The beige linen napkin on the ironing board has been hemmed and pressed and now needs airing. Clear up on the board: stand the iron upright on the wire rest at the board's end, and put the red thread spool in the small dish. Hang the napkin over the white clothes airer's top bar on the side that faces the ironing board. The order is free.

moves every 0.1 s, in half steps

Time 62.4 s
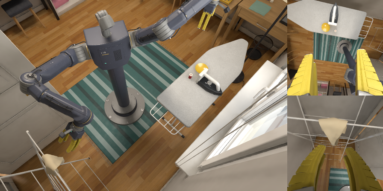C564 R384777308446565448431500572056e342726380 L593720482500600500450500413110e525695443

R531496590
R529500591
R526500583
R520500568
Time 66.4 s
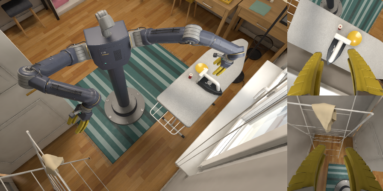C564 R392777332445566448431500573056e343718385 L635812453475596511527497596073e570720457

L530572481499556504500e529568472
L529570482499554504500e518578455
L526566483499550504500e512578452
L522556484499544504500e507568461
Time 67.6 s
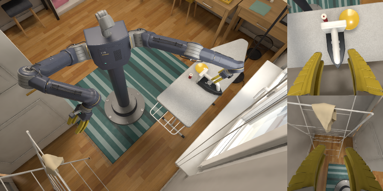C564 R392777332445566448431500573056e343718385 L643832448479595522572500570073e576745445

L497508503
L496520505
L494538510
L491552513
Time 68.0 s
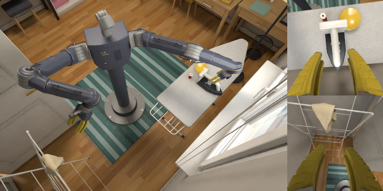C564 R392777332445566448431500573056e343718385 L642838450478595523572500570073e576746445

L487560515e497530482
L487560515e496534478
L488552514498500499500e499526486
L492540509
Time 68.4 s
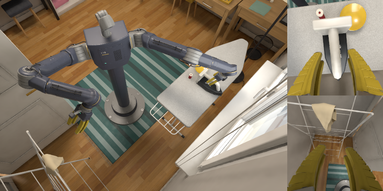C564 R392777332445566448431500573056e343718385 L639850453478595522572500570073e576752441

L495526506
L497514503
L499506502
hold
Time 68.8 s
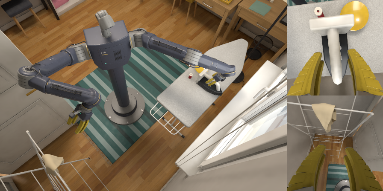C564 R392777332445566448431500573056e343718385 L639853454479595522572500570073e576754441

hold
L500500500500500500460
L500500500500500500460
L500500500500500500460
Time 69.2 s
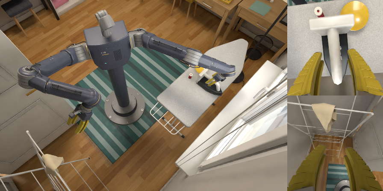C564 R392777332445566448431500573056e343718385 L639853453479595522572500570073e576754441

hold
hold
L500498500500500500460
L500498500500500500460
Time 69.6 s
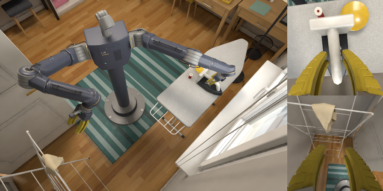C564 R392777332445566448431500573056e343718385 L639853454479595522572500570036e576754441

L500500500500500500460
L500500500500500500466
hold
L498500499
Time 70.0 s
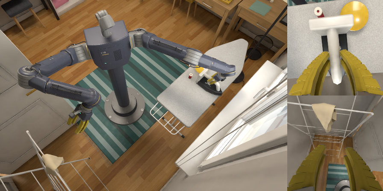C564 R392777332445566448431500573056e343718385 L639853454479595522572500570027e576754441

hold
hold
hold
L498496499
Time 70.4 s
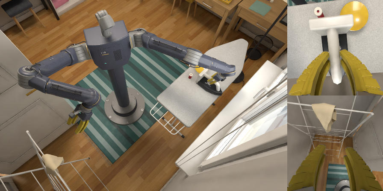C564 R392777332445566448431500573056e343718385 L639852454479595522572500570026e576754441

L498488499
L496472499
L491456495
L482448487
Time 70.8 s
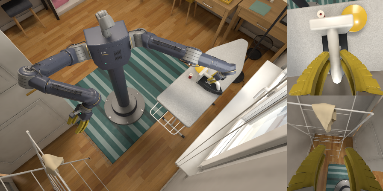C564 R392777332445566448431500573056e343718385 L638848453479595521572500570026e575750441

L470444477
L454452465
L439464458
L428478451
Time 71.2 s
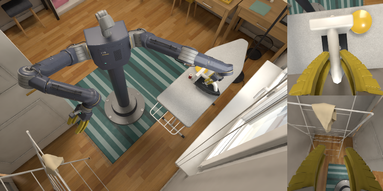C564 R392777332445566448431500573056e343718385 L627839445480596521572500570026e565741434

L421486448
L417492444
L415494442e436480461
L417494444e436482463
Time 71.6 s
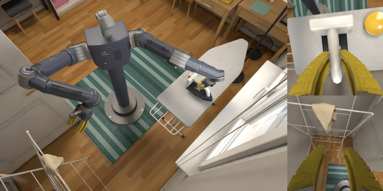C564 R392777332445566448431500573056e344718385 L609839433479596521572500570026e551735425

L417494444e434486464
L417494444
L417494444e419508453
L417496444
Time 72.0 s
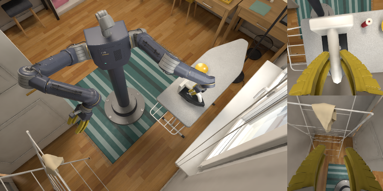C564 R392777332445566448431500573056e343718385 L591839421479595521572500570026e534734415

L415498442503502503500e413518457
L417494444e411522460
L417496444e414514468
L415496445e422504480
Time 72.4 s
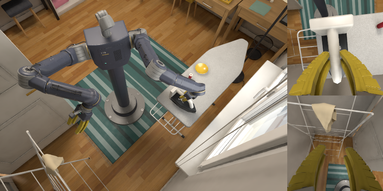C564 R392777332445566448431500573056e344718385 L572840409479595522572499569026e514738407

L415496445e427502487
L417494444e428502488
L417496444e430504492
L420498446e436506495
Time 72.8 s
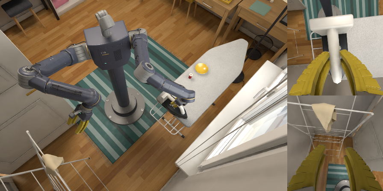C564 R392777332445566448431500573056e344718385 L554840396479595522572500569026e497739404

L425502449e444506497
L433510455e459504499
L442514460e467508498
L452516467e471514496
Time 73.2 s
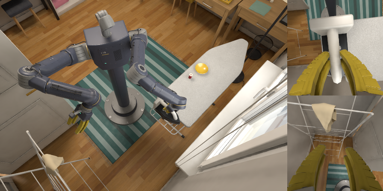C564 R392777332445566448431500573056e343718385 L540844387479595522572500569026e486741403

L461516474e477516496
L475512483e487512497
L485504490e494506498
L492498493
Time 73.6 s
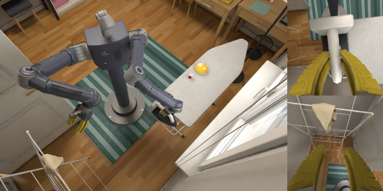C564 R392777332445566448431500573056e343718385 L535847384479595522572500569026e482744402

L497494497
hold
hold
L502498501
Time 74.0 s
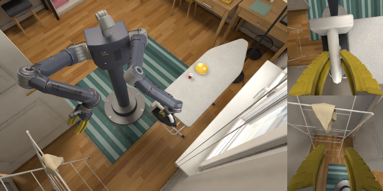C564 R392777332445566448431500573056e343718385 L535847383479595522572500569026e482744402

L500506500
L500516503502502501500
L500522503
L500526503
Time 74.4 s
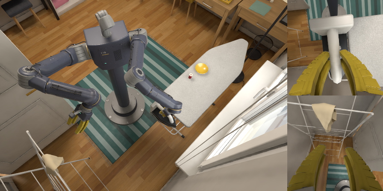C564 R392777332445566448431500573056e343718385 L535852384479595523573500569026e483747401

L500524500
L500516500
L500510500
L502504501
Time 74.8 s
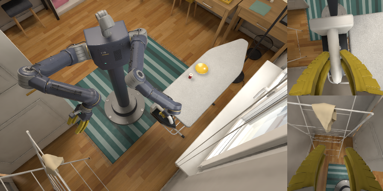C564 R392777332445566448431500573056e343718385 L535857384479595523573500569026e483751400

L500506500500500500540
L500504500500500500540
L500502500500500500540
L500502500500500500540
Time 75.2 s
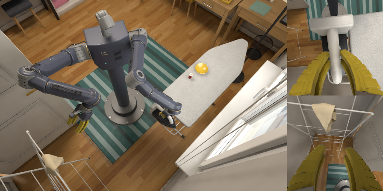C564 R392777332445566448431500573056e343718385 L535857384479595522573500569033e483751400

L500502500500500500540
L499502502500500500531
hold
hold
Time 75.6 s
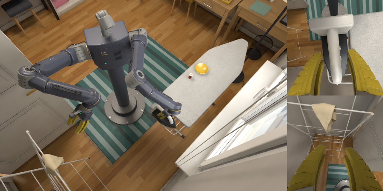C564 R392777332445566448431500573056e343718385 L535857384479595522573500569071e483751400

hold
hold
L503490497
L505478494
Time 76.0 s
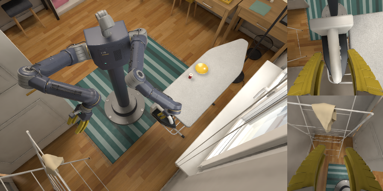C564 R392777332445566448431500573056e343718385 L535856384479595522573500569071e483751400

L509460489
L512448489e512464510
L520440496
L529442506500498500493
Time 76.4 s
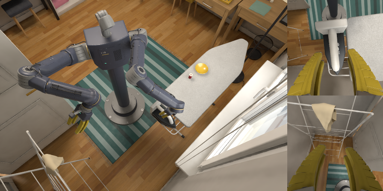C564 R392777332445566448431500573056e343718385 L539845382479595522573500569071e485744402

L538456530498496499500
L546472553495496496500
L553484573494494495500
L557492584497494495500
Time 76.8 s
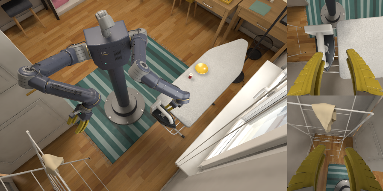C564 R392777332445566448431500573056e343718385 L549839395481597517570501572065e490737404

L557500587497494495500
L557502587495494493500
L557508587497494492500
L557512587497492492500e556486512
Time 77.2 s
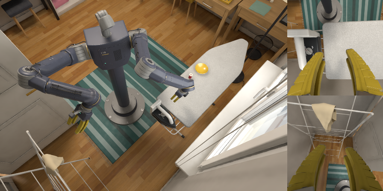C564 R392777332445566448431500573056e343718385 L561840414485598513566500575065e499733406

L557516587497492492500
L559516588495494493500
L557518587495494493500
L559520585497494492500
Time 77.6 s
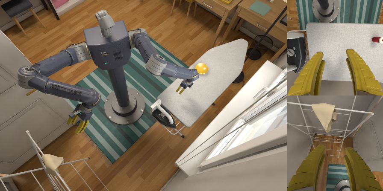C564 R392777332445566448431500572056e343718385 L574844433489599509562500578065e515730410

L557520587497494492500
L559518588497492492500
L557518587495492493500
L557520587495494493500
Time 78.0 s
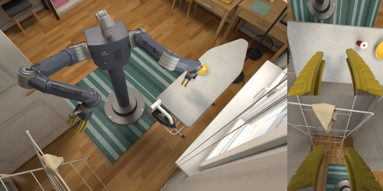C564 R392777332445566448431500572056e343718385 L586848452493600505558500582065e533730417

L559520585497494492500e592498553
L557518584497494492500e588498557
L551516579495494493500
L543514566497494495500
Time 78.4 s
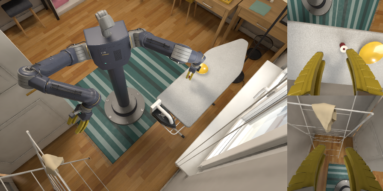C564 R392777332445566448431500572056e343718385 L598852469497600501554501584065e553730430

L532510546498496496500
L520506528498498496500
L509502513
hold
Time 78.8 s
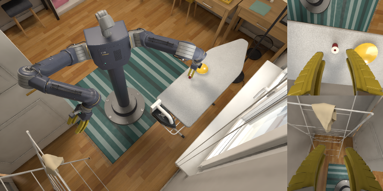C564 R392777332445566448431500573056e343718385 L602853475499600500553500585065e560730435

L500500500
hold
L500502500
L500506500
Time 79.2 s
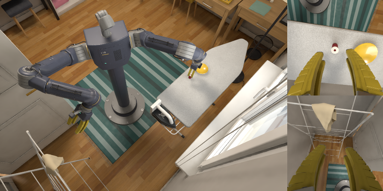C564 R392777332445566448431500573056e343718385 L602854475500600500553500585065e560730435

L500514500
L500528500
L498538499
L498546499
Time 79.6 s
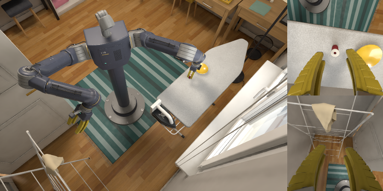C564 R392777332445566448431500573056e343718385 L602860475499600500553500585065e562734435

L500546500501500498500
L500540500
L500530500
L500520500
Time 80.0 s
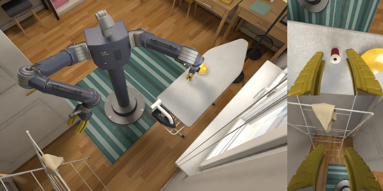C564 R392777332445566448431500573056e343718385 L602868475500600501553499585065e565741434

L500512500
hold
hold
L500500500498500499460
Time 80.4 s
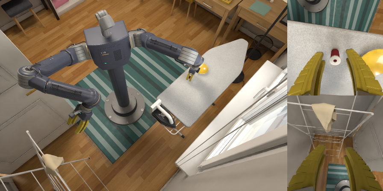C564 R392777332445566448431500573056e343718385 L602869475500600501553499585065e566742434

L500500500500500500460
L500500500500500500460
hold
L500500500500500500460
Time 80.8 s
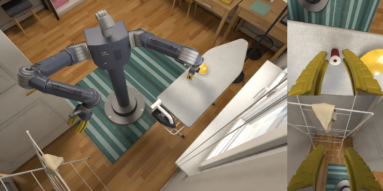C564 R392777332445566448431500573056e343718385 L602869475500600500553499585038e566742434

L500500500500500500465
hold
hold
hold
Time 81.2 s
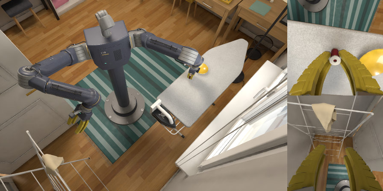C564 R392777332445566448431500573056e343718385 L602869475500600500553499585017e566742434

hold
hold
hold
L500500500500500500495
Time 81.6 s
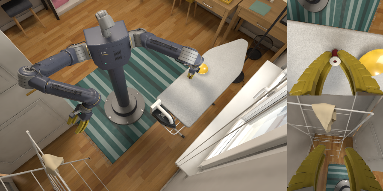C564 R392777332445566448431500573056e343718385 L602869475500600501553499585014e566742434

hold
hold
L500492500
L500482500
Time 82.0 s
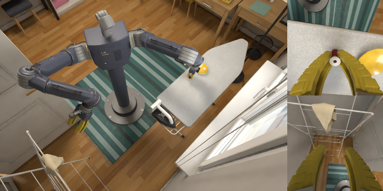C564 R392777332445566448431500573056e343718385 L602868475500600500553499585013e566742434

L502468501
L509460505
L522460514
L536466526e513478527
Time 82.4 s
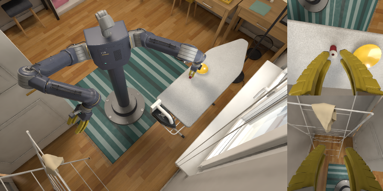C564 R392777332445566448431500573056e343718385 L605860477501600501553499585033e564736436

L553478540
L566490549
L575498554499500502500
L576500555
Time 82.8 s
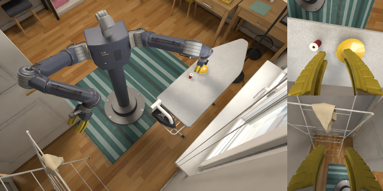C564 R392777332445566448431500572056e343718385 L619858487499600500553500585054e572737445

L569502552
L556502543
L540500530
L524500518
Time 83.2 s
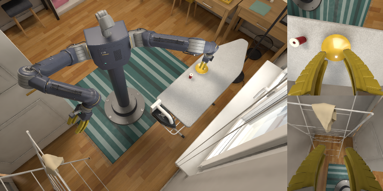C564 R392777332445566448431500573056e343718385 L630858496499600500553501585043e580742453

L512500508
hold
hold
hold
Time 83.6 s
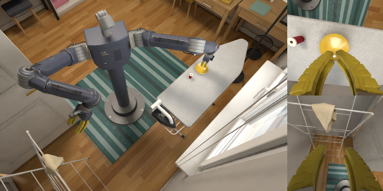C564 R392777332445566448431500573056e343718385 L631858496500600500553500585009e581743454

L492498493500500500540
L482494487500500500540
L468486475500500500540
L455482466500500500540
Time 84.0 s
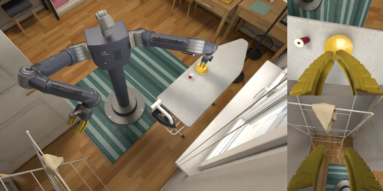C564 R392777332445566448431500573056e343718385 L626856493500600500553500585013e578740452

L442482457500500500540
L436486452500500500540
L433492450500500500532
L433498450
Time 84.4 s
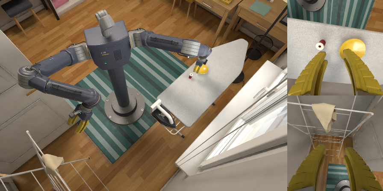C564 R392777332445566448431500573056e344718385 L612853482501600500553500585051e568733443

L437502453
L446504461
L461504472
L476502482
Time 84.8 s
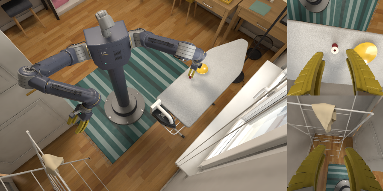C564 R392777332445566448431500573056e343718385 L602854475501600500553500585065e560731435

L488502492
L497500497
hold
hold
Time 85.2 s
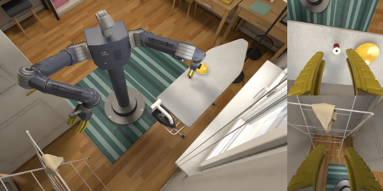C564 R392777332445566448431500573056e343718385 L601854474500600500553500585065e559731434

L502506501
L503516503
L506528502
L507536501
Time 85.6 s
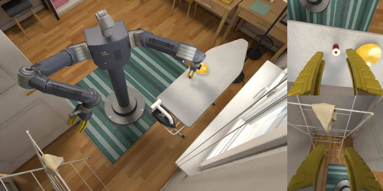C564 R392777332445566448431500573056e343718385 L602858474500600500553500585065e561733435

L506540502
L503542503
L502536501500500500500
L502530501
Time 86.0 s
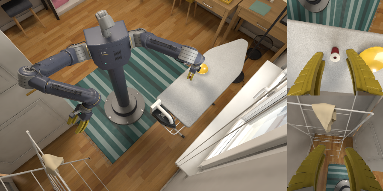C564 R392777332445566448431500573056e343718385 L603867475500600500553500585065e565740435

L500520500e510512504
L500512500e507506504
L500504500e503502503
Le502500501
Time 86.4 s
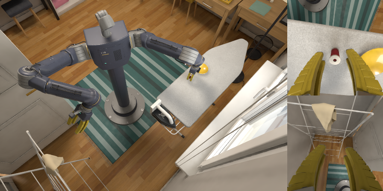C564 R392777332445566448431500573056e343718385 L603869475500600500553500585065e567742435

hold
L500500500500500500460
L500500500500500500460
L500500500500500500460
